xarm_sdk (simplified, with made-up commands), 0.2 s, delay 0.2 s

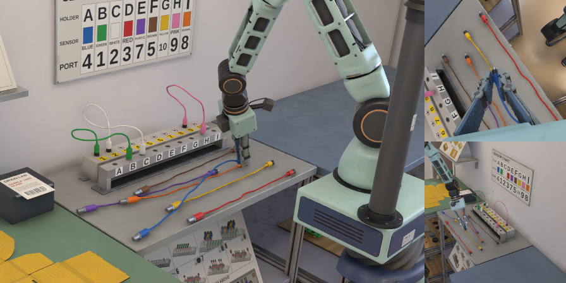R 421 -59 93, 11 -43 -90, -91 32 -26, 13. Base. Camera -614 1305 855, 59 -70 -39, -74 -67 9
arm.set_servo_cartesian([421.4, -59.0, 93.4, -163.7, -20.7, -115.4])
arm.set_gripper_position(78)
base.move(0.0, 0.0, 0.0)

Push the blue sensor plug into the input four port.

arm.set_servo_cartesian([473.3, -29.4, 140.6, -161.2, 6.8, -135.8])
arm.set_gripper_position(0)
base.move(-0.1, 0.0, 0.0)
